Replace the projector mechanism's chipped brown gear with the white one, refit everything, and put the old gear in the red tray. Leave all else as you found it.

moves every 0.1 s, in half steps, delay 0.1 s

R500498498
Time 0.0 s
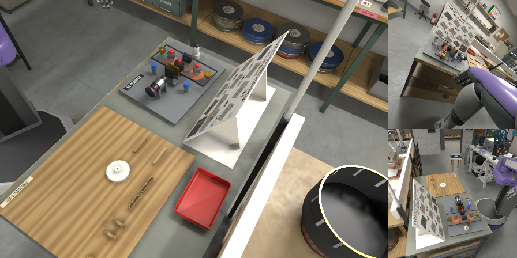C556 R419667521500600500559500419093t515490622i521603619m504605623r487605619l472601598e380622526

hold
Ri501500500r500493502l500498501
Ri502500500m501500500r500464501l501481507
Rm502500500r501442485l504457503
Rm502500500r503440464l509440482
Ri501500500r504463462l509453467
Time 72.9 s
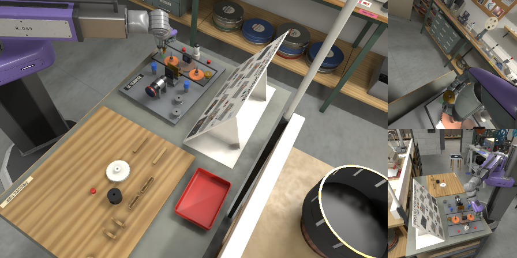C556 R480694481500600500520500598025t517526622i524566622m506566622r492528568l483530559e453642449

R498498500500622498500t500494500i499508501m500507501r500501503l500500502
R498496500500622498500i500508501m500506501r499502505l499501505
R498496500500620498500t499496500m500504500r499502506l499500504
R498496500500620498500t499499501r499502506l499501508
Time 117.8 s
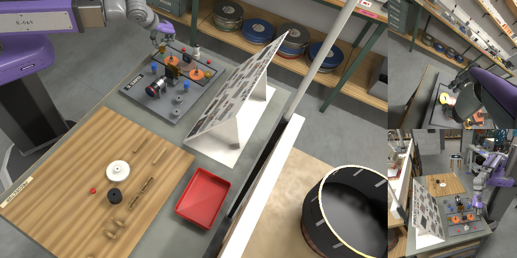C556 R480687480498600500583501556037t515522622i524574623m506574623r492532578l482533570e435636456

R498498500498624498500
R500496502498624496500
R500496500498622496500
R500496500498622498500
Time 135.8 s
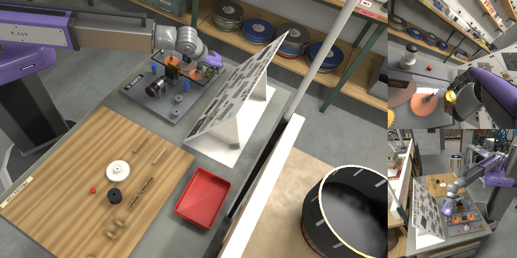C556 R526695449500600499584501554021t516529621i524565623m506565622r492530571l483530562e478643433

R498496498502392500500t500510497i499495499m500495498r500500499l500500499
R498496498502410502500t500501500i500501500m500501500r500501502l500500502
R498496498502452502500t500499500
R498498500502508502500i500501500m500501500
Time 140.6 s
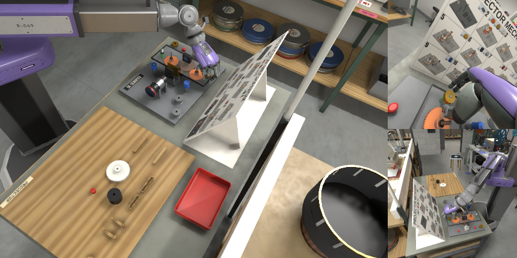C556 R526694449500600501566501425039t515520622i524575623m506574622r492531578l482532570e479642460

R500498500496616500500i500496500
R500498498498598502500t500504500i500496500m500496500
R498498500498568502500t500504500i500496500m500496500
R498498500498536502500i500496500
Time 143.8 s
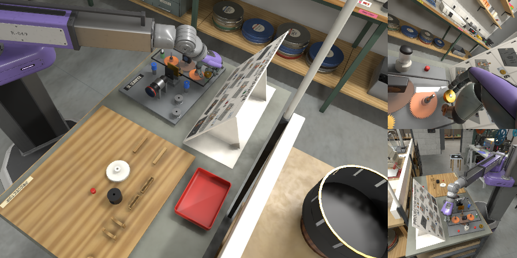C556 R526694449498600500596501528038t516521622i523574623m506574623r492528570l483531560e477642434

R498496502498624498500l500501504
R500496502496622498500r500502504l500501502
R502496502496624498500r500501503l500501502
R502498500496624498500t500502500i500498500m500498500l500501504
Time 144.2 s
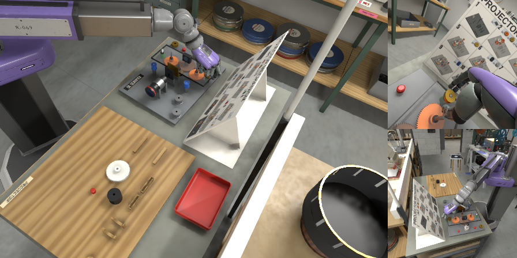C556 R526694449499600501586502448039t514521622i523575623m507575623r492531576l482532567e475642453

R500498500496624498500t501505500i500495500m500495500
R500498500498622500500
R500496500498606502500t500504500i500495500m500495500
R500496500498580502500t500504500i500495500m500496500l500500501
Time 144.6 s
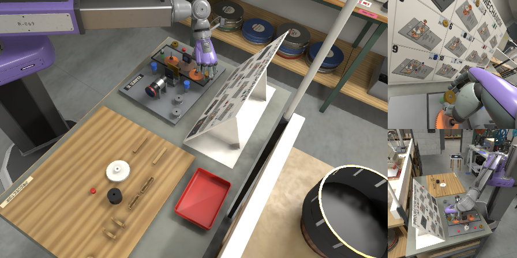C556 R526694449501600501521501402030t515525622i523570623m507570623r492532578l482533570e489642468

R500494500498522502500t500502500i500498500m500499500
R500496500498466502500t501511497i500495499m500495498r500499497l500499499
R498496498500416500500t502519494i499491498m499491497r500499496l501499496
R498498498500392500500t502523491i499489497m499488496r500499496
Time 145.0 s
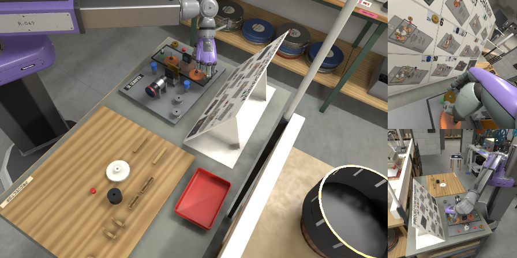C556 R527694449499600500515500401023t516529622i524566623m507567622r492531577l482532569e496642471

R498496496500378498500r500499496l502500496
R498498498500376498500r500499496l502500496
R498498496500376498500t500520492i499492498r500499496l501500496
R498498496502378498500t499519493m500491497r500499496l501499496
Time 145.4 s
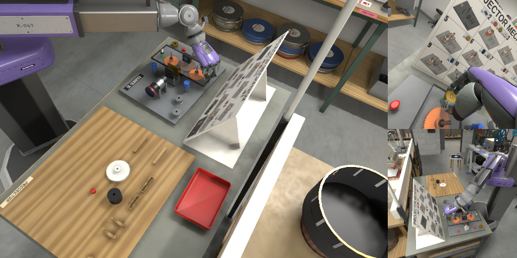C556 R526694450499600500582501442020t517530621i524564622m506566622r492530573l484532563e479642460

R498498496502376498500t499517494i499493499m500492497r500499496l500499496
R498498494502376498500t499515495i499494499r500499496l500500496
R498498496502376498500t498514496m500493498r500499496
R500498496502376500500t498511497i499496499m500494498r500500496l500500498
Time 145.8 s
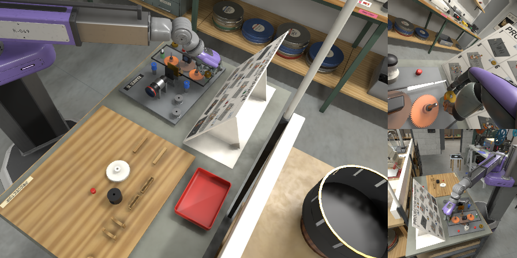C556 R526694449499600499598501521021t517530621i524565623m506566622r492529568l483531558e474642441

R502498496504376500500t497508497i499497499m500496498r500500496
R502500496504378500500t498506498i499498499m500497499r500500498
R502498496504394500500t499502499i500499500m500499500r500500501l500500501
R502498496502416502500t500501500i501500500m500500501
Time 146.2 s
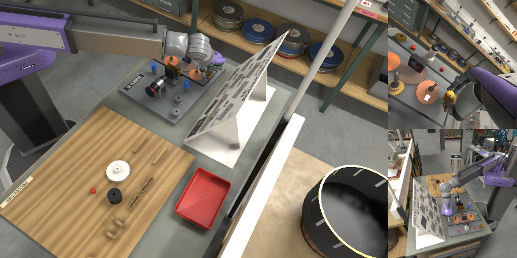C556 R526694449501600499551501586022t516529622i523565622m506566622r492528565l483531557e487642426

R502498498502450502500t499500500m500501500
Rt499500500i500501500
Rt499499500m500502500
Rt499498500i499503500m500503500
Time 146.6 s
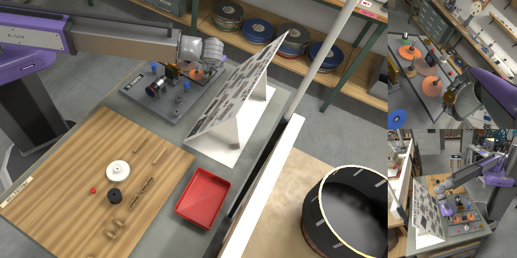C556 R526694449500600500524500597025t517527622i524567623m506568623r492528567l483531557e498642422

Rt498493500i499508500m500507500r500500503l500500503
Rt498492500i500508500r500500505l500500505
Rt499495500i500505500r500500505l500499507
Rr499502507l500501509
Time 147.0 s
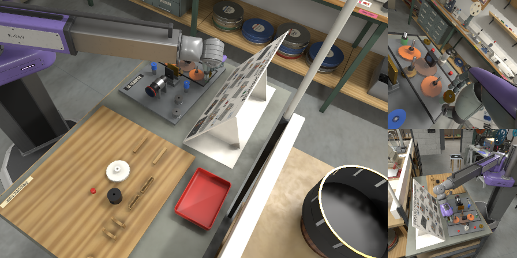C556 R526694449500600500524500597039t516520622i524574623m506574623r492528571l483531561e498642422

R498498500500514500500r499503506
R498498500500540500500
R498498500500572500500l500501502
R498498500498600500500l500501502
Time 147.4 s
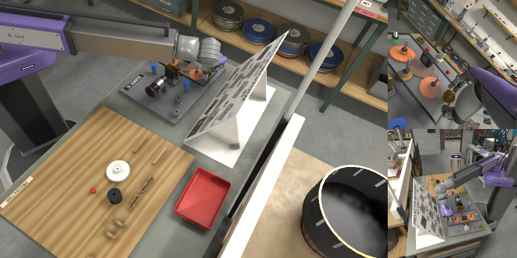C556 R527694449500600500540500592040t515520622i524575623m506575623r491531578l483532568e495642423

R498498500498618500500
R496496502500622498500
R496496500500624496500
R498496500498624496500
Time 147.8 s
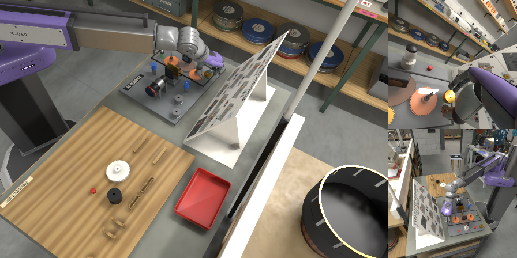C556 R526694449498600501592501538040t515520622i524575623m506575623r491532578l482532569e479642432

R500498502498624498500
R500496502498624498500
R498496500496626498500
R498496498496624498500
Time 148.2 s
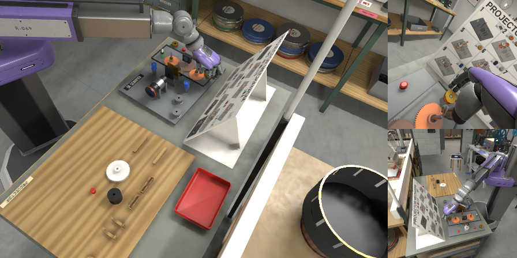C556 R526694449499600502590502457040t515520622i524575623m506575623r491532578l482532569e474642451

R500498500496624500500t500503500i500498500m500497500
R500498500496624500500t500505500i500494500m500495500
R500496502496614502500i500496500
R498496500498596502500t500504500i500496500m500495500
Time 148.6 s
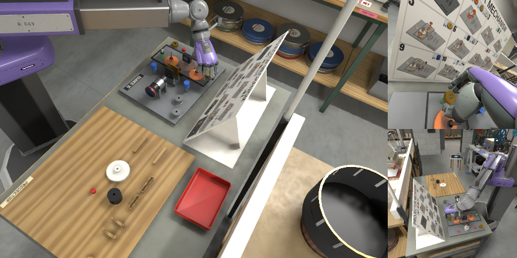C556 R527694449501600501529501404033t515524622i524571623m506571623r491532578l482532569e487642467

R498496500498552502500t500504500i500496500m500496500
R498498500498492502500t500504500
R498498500500438502500t500503499i500499500l500500501
R496498500500402500500t501510497i499497499m500495498r500499497l500500499
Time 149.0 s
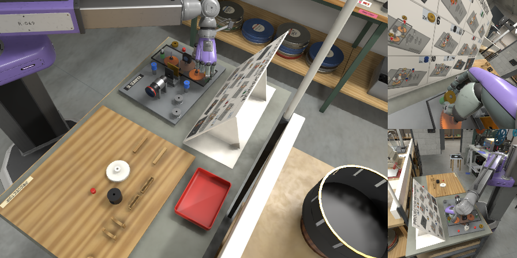C556 R527694449500600500508500400025t515527622i524567623m506567623r491532578l482532569e497642471

R498498498500384500500t501517493i499493498m500491496r500499496l501499496
R498498498500376498500t501521492i499491498m500489496r500499496
R498498496502376498500m500489496r500499496l502499496
R498496498502376498500i499492498m500489496r500499496l501500496
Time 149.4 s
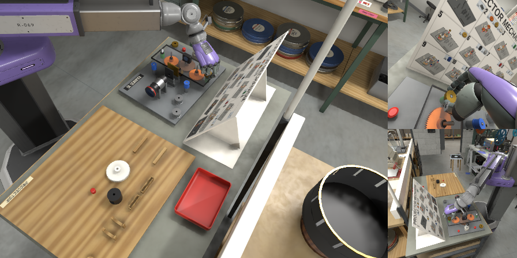C556 R526694450499600500575501434021t517530621i523565622m506566622r491531575l483531566e481642462

R498496498502376498500t499520493r500499496l501500496
R498496498502376498500r500499496l501500496
R500496496502376498500r500499496l501500496
R500496496502376498500t499519493r500499496l500500497
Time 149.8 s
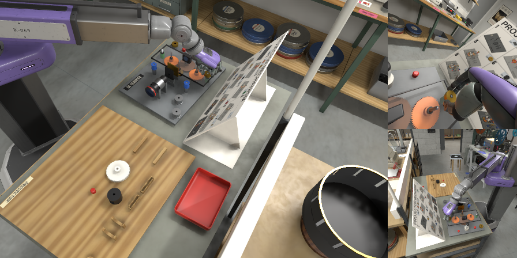C556 R526694450499600499599501511020t517530621i523565622m506566622r491529570l484531560e474642444

R500498496504376500500t499518493r500499496l500500498
R502498498504374500500r500500496
R502498498504384500500t499509497i500497499m500495498r500500499
R502498498504402500500t500501500i500501500m500501500r500500502l500500501
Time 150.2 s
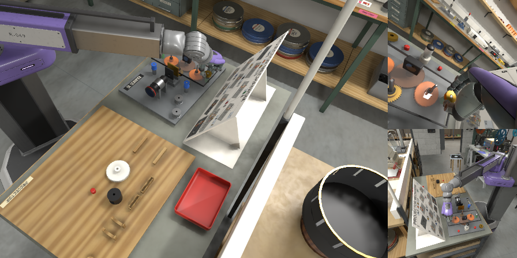C556 R526694449500600499559501580021t517529621i523564622m507565622r492528567l483531557e485642428

Rt499500500
R502498498502506502500t499500500i500501500m500501500
R500496500500562502500t499500500m500501500
R498496500500598500500t499500500i500501500m500502500
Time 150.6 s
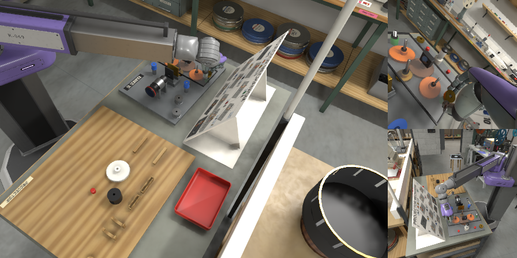C556 R526694449500600500540500592025t518527622i524567622m507567622r492528569l483531558e495643423

R498496500500618500500t499496499i499505500m500505500l500500501
R496496500500622498500t499492499i500509500m500506500r500501504l500500506
R498496502500622498500t499492500i500507501m500505501
R498496502498624498500t499496501l499501509
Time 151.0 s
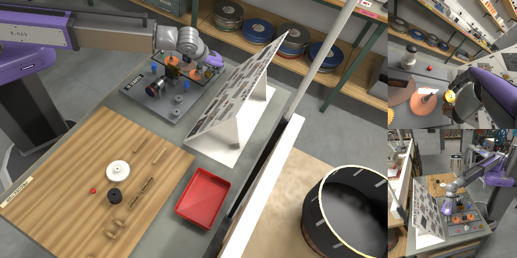C556 R526694449499600500593501538037t516522621i523574622m507573622r492529571l483531561e479642432

R498498502498624498500r500501503
R498498500498624498500i500499500m500501500r500501503l499501505
R500498498498624498500t500501500r500501503
R500496498496626500500r500501502l500501502
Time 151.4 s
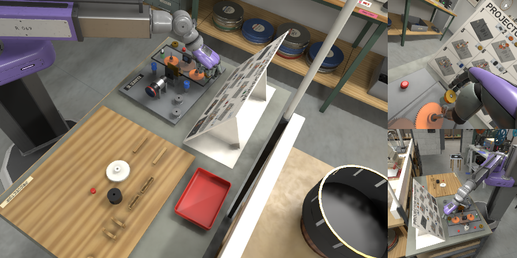C556 R526694449499600502590502457040t515520622i523575623m507575623r492530576l482532568e474642451

R500498500496624500500t501503500i500496500m500495500l500501502
R500498500496626500500t500505500i500495500m500494500
R500498500496614500500i500495500m500494500
R500496498498598502500t500504500i500494500m500495500
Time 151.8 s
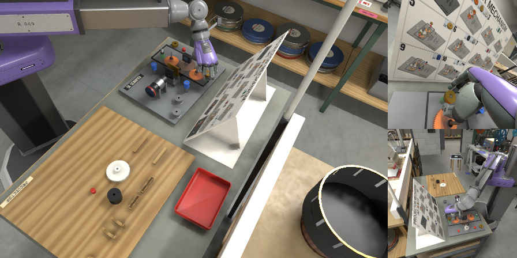C556 R526694449501600501530501404032t515524622i523571623m507570623r492531578l482532570e487642467

R500496498498566502500t500504500
R500498498498534502500t500501500i500498500
R498498500t501510497i500495499m499494498r500499498l501500499
R498498500500502502500t502518494i499492498m499490496r500499496l501499496
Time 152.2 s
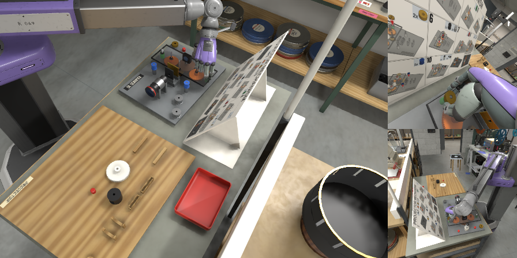C556 R527694449501600500491500400026t514526622i523566623m507567623r492531578l482532570e500642471

Rt501511497i499496499m500495498l502499496
R500498498500496502500t502511497i499495499m500495498r500499496l502499496
R498496498500472500500r500499496l502500496
R498496498500444500500t502513497i499493499m500493498r500499496l501499496
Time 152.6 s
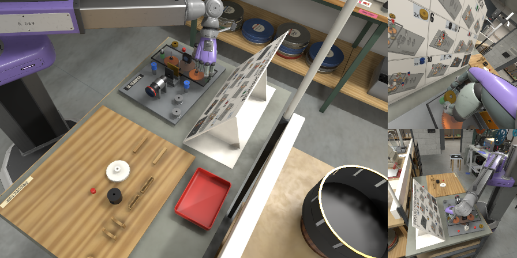C556 R527694449500600500493500400023t514528622i523565623m506565623r492530574l483531565e500643471

R498496500500412500500r500499496l501499496
R498496500500390500500t501513496r500499496l500499496
R498498500502380498500t500511497i500495499m500495499r500499496
R498498498502378498500t500509498i500496499m500496499r500499496l500500498
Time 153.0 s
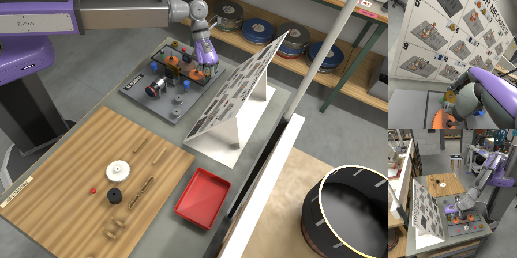C556 R527694449499600500552500415022t515528622i523565623m506565623r492529569l484530560e487642467

R498498498502378498500t500506498i500497499m500497499r500500496l500501499
R498500498502378498500t499504499i500498500m500498499r500501498l500501501
R498498498502378498500t499503499i500498500l500501503
R498498498502378498500i500498499m500499499r499501502l500500505
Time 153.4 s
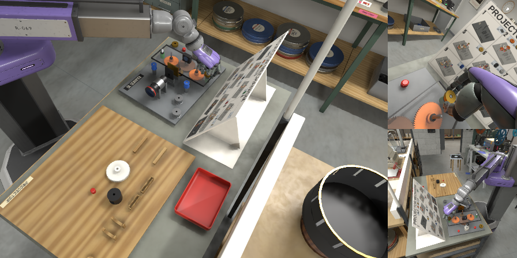C556 R526694449499600499598501480023t515527622i524566623m506566623r492529566l483531558e474642451

R498498498502376500500t499502499i499498499r499501503l500500505
R498500498504376500500t499501500m500499500r499501504l500500505
R498498498504376500500t499503499i499496499m500498499l500501504
R498498498504378502500t500504499l500500502
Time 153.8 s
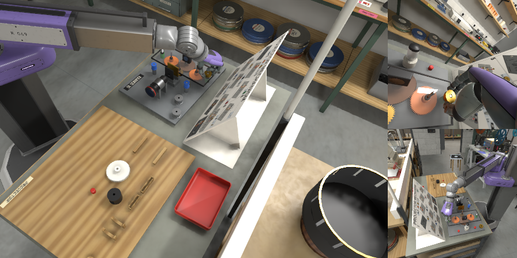C556 R526694449500600498581501559024t514527622i523567623m506566623r491530572l482531563e479642433

R498498500504394502500t500501500i500499500m500499500r500500499l500500499
R500498500504420502500t500499500i500501500m500501500r500499498l500500498
R498496500502478502500t500499500
R498498498502536502500t500499500i500501500m500502500
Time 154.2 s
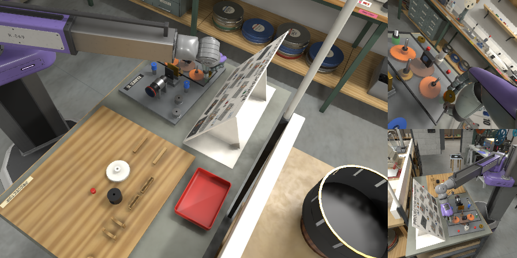C556 R527694449501600499531500595025t515527622i524568623m506566623r491530571l482531563e495642423

R496498498500584502500t500498500i500501500m500502500r500500499
R498498500500610500500t500496500i500503500m500503500
R498496502500622500500t500494500i500506500m500507500r500501502l500500502
R496496502500624498500r500501503
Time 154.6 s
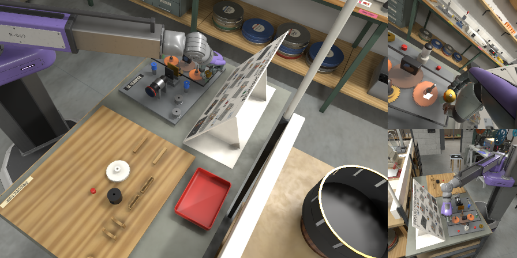C556 R527694449499600499577501564031t514524622i524570623m506569623r491529570l482531562e485642427

R496496502500624498500r500500504l500501502
R498496502500624498500r500501504l500501502
R500496502498626498500i500501500m500501500r500501504l500501506
R500496502498626498500
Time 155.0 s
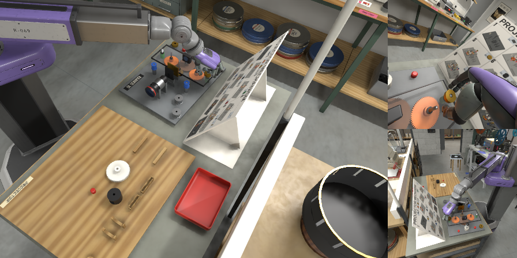C556 R526694449499600501599502488039t514520622i524574623m506575623r491530575l482532565e474642443

R500496500496626498500
R500496498496624498500t501502500i500498500m500499500r500500501l500500502
R502498500496626500500t501504500i500495500m500496500
R502498498498622500500m500496500
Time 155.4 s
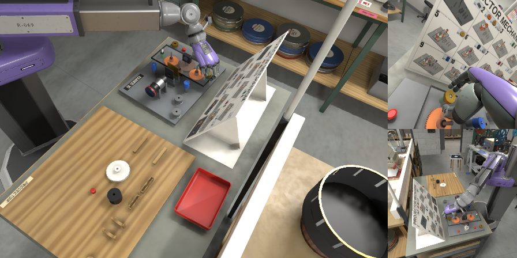C556 R526694449500600501557501418038t515521622i524574623m506575623r491531578l482532570e480642462

R500498498498606502500t500504500i500495500m500496500
R500496500498582502500t500504500i500495500m500496500
R500496502498524502500t500499500m500496500
R500496500498464502500t501502500i500499500m500499500r500500499
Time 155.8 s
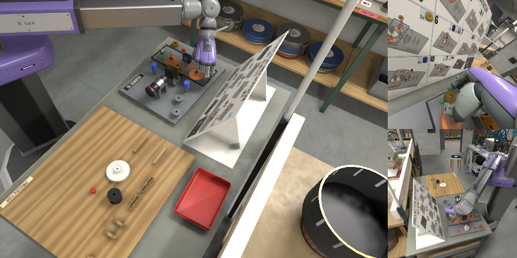C556 R527694449501600501498501400027t515526622i524567623m506569623r491531578l482532570e497642470

R498498498498416500500t501510498i499495499m500496499r500500497l501500498
R498498498500392500500t502519494i499491498m500492497r500499496l502499496
R498498498500380500500t502524491i499488497m500489496r500499496
R498496498500376498500r500499496l502499496
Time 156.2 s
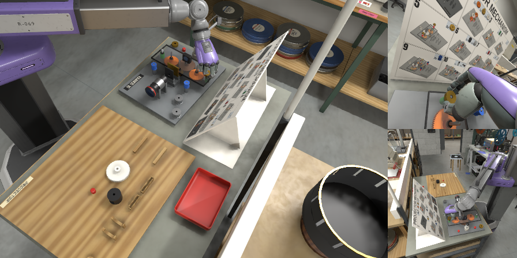C556 R527694449499600500551501414023t516528622i523565623m506566622r492531576l483531567e487642467

R498496496502376498500r500499496l502500496
R500496496502376498500i498489497r500499496l501499496
R500496496502376498500t500521492r500499496l501499496
R500496496502376498500t500520493i498490498m499492497r500499496l500500497
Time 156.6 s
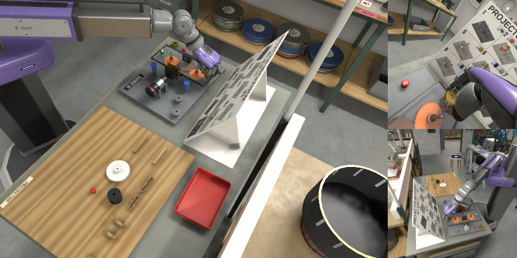C556 R526694449498600499598501480022t517528622i524565623m507566622r492529572l484530562e474642451

R500496496502376498500t499518494i498491498m499493498r500499496
R500498496504376500500t499516495m500494498r500499496l500501498
R500498496504376500500t498514495i499493498m500495498r500500496l500501498
R502498496504378500500t499510497i499495499m500496499l500500499
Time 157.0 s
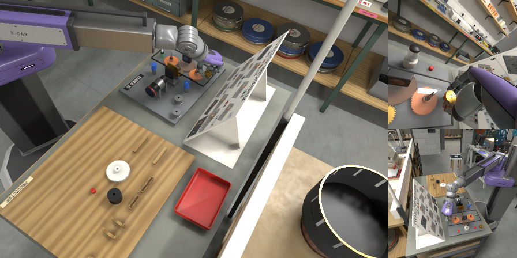C556 R526694449499600499581501559022t517528622i523565623m506566622r492528567l483531559e479642433

R502498496504394500500t500503499i500498500m500499500r500500501l500500501
R502498496502416502500t500499500i499500500m499500500r500500502
R502498498502450502500i500499500m500501500
R500498500502478502500t499499500i500500499
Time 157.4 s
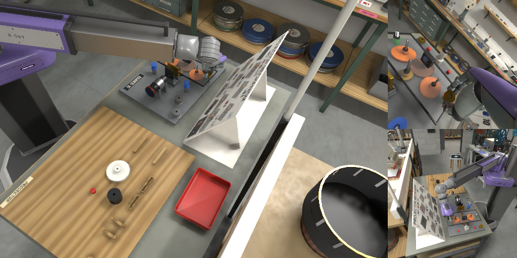C556 R526694449501600499528501596024t518528622i524567623m505566622r492528568l483531559e495642423

Rt499499500m500502500
R498498498t499497500i500502500m500503500
Rt499493500i500508500m500507500r500501503l500500502
Rt499494500i500508500l499501505
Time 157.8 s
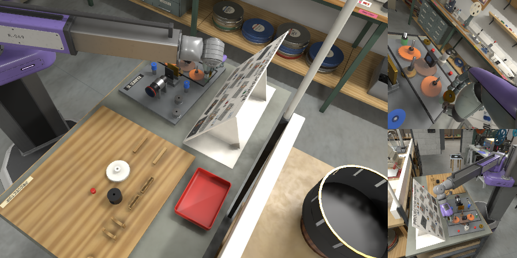C556 R527694449500600500524500597029t517525622i524569623m505569622r492529568l483531559e498642422

Rt499496500i500505500m501504500r499502507l500501507
Ri500501500r499502506l500501507
R498498500500514500500r500501503l500501504
R498498500500542500500t499500500r500501503l500501502
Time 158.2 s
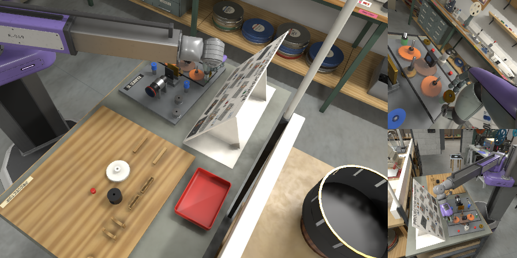C556 R527694449500600500524500597040t516520622i524575623m506574622r491531576l483532567e498642422

R498496500498574500500l500501502
R496496500498600500500l500500503
R496496502498616498500m500501500l500500503
R496496502500622498500
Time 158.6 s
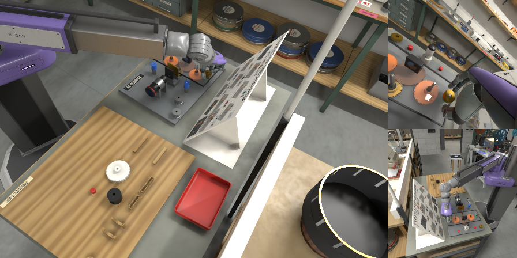C556 R527694449498600500570501572040t515520622i524575623m506574622r491531578l482532569e488642426

R498496500500624496500
R498496500498624496500
R498496502498622498500
R498496502498624498500
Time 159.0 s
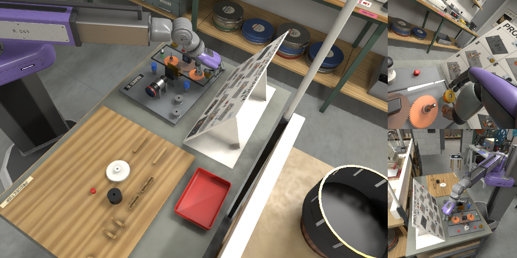C556 R526694449498600501600502497040t515520622i524575623m506575622r491532579l482532570e474642441

R498498500496624498500
R498498500496626498500
R500498500496624500500t500502500i500497500m500497500
R500496500496624500500t500504500i500494500m500494500
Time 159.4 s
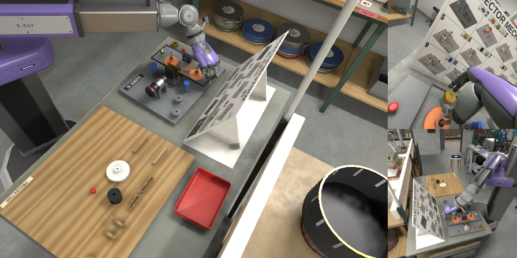C556 R526694449500600502565501424040t515521622i524575623m506575622r491532579l482532570e478642460

R500496500496614500500i500496500m500496500
R498496500498596502500t500504500i500496500m500496500
Rt500503500i500496500m500496500
R498496500498494502500t500503500i500496500
